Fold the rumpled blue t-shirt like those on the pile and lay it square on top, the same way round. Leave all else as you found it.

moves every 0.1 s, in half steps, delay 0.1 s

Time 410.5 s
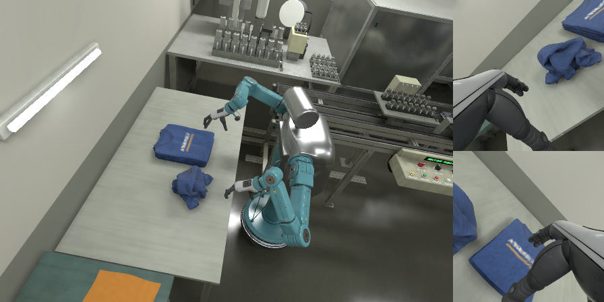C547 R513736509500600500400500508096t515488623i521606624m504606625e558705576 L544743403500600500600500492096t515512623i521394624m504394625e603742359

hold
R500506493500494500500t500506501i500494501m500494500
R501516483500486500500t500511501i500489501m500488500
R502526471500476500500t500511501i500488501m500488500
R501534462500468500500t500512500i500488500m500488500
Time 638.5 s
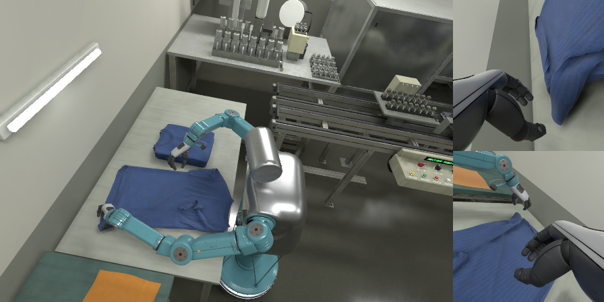C547 R468758452502596473407491464025t515527624i521566625m504567625e534733528 L388785384450585484547511413048t515485624i521422626m504422626e487750343

L493550500
L495550499
L496544498
L499532498
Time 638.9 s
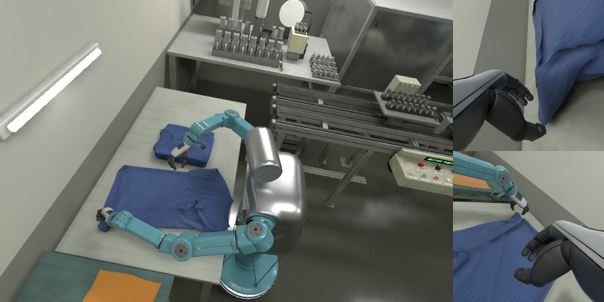C547 R468758452502596473407491464025t515527624i521566625m504567625e534733528 L386795384451585481553512416048t515485624i521422626m504422626e488752347

L499518498
hold
hold
hold
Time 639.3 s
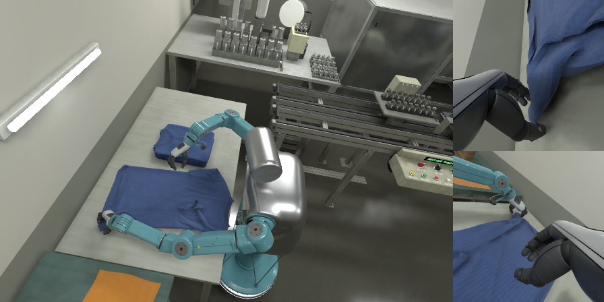C547 R468758452502596473407491464025t515527624i521566625m504567625e534733528 L386798384451585481553512416048t515485624i521422626m504422626e488752348

L501486502t500493500i500506500m500505500
L502474503497498499500
L501466506496498498500i500506500m500505500
L504468511496498498500m500501500
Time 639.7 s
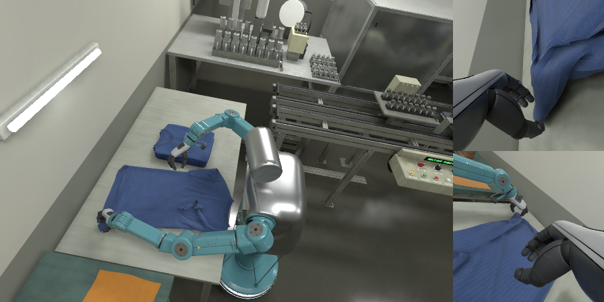C547 R468758451502596473407491464025t515527624i521566625m504567625e534733528 L386794384452585480554510416036t515479624i521428626m504427626e487751347

L507476524t501490498i500507498m500504499
L510490533t500499500i500503500m500501500
L511496535t501493499i500505499m500504499
L512502528t500503501i500497501m500501500
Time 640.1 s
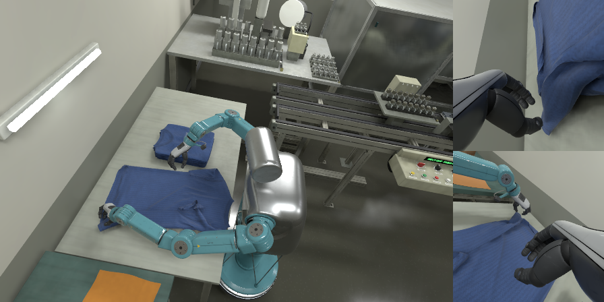C547 R468758452502596473407491464025t515527624i521566625m504567625e534733528 L388790390452585479554509417028t515474624i521433625m504429625e487751348

L508514514
L505526504
L502530499
L501524497t500501500
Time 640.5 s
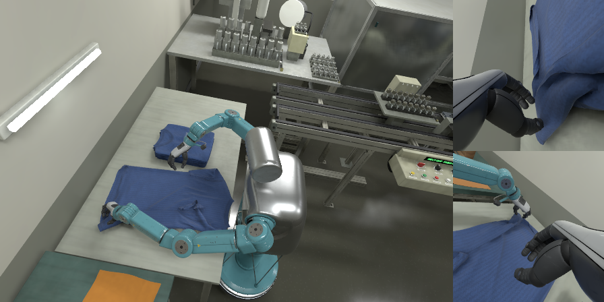C547 R468758452502596473407491464025t515527624i521566625m504567625e534733528 L390795392452585479554509416031t515476624i521430626m504430625e488753349

L501514497
hold
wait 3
Lt500495500i500506500m500504500
hold
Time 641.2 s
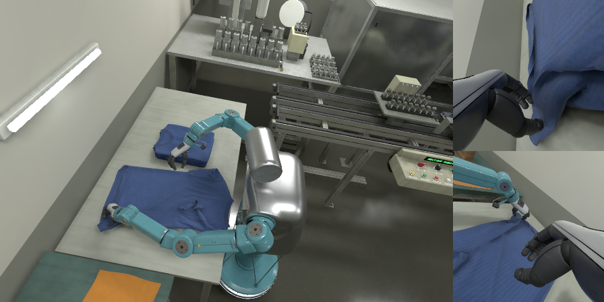C547 R468758452502596473407491464025t515527624i521566625m504567625e534733528 L390796392452585479554509416031t515476624i521430626m504430625e488754350

Lt500495500i500506500m500504500
Lt500496500i500506500m500504500
Lt500496500i500506500m500504500
Lt500496500i500507499m500504500
